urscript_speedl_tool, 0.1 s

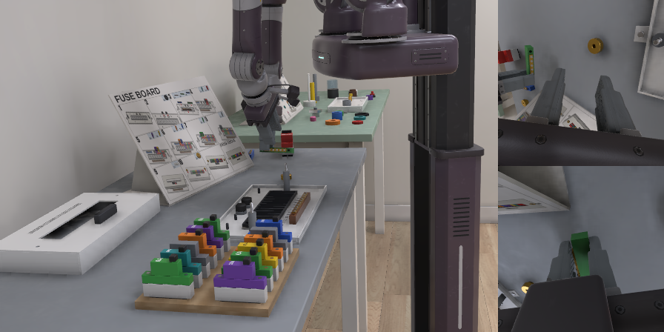R 29 371 1844, -10 97 -24, 44 26 86, 20. L 40 287 1594, 23 80 55, -39 60 -70, 37. Base. Camera 427, -1 22 97, 100 6 0

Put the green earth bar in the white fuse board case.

speedl(in_tool([-0.050, -0.094, 0.027, 0.53, -0.04, -0.07]), a=5) # right
rq_move(255) # right
speedl(in_tool([-0.041, -0.064, 0.084, 0.18, -0.01, -0.09]), a=5) # left
rq_move(156) # left
set_base([0.000, 0.000, 0.00])
